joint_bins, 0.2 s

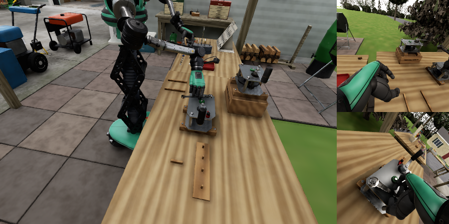R joints 33 70 -54 97 36 -90 118, 407 -490 959, 0 0 -100, 2 -100 0, 12, tips 17 27 107, 18 66 107, 7 44 74, -10 40 66, -21 39 59. L joints 89 49 -115 127 19 -32 128, 390 -28 1087, -7 -69 -72, -99 11 0, 17, tips 15 -25 124, 15 -70 125, 6 -43 74, -10 -40 66, -21 -40 59. Torso joints 425. Base. Camera 207 -1237 1447, 5 78 -62, 100 -2 5

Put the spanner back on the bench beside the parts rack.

128 128 128 128 128 128 128 35 128 128 128 127 129 128 128 128 128 128 128 128 128 128 128 128 128 128 128 128 128 128 43 128 128 128 128 128 128 128 128 128 128 128 128 128 128 128 128 128 128 128
